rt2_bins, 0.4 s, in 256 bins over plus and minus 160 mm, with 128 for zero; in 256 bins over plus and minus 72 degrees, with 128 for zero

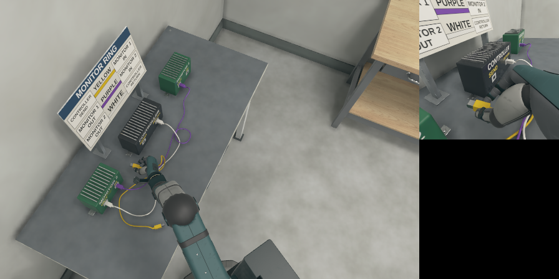R 22 -684 80, 46 -56 -69, -77 -64 1, 3, tips 18 34 124, 16 58 125, 7 45 63. Base. Camera 136 -66 1454, -28 -36 -89, -83 56 3

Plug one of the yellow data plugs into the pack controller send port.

0 65 121 124 129 134 121 253 127 128 128 128 130 129 128 128 128 128 128 128
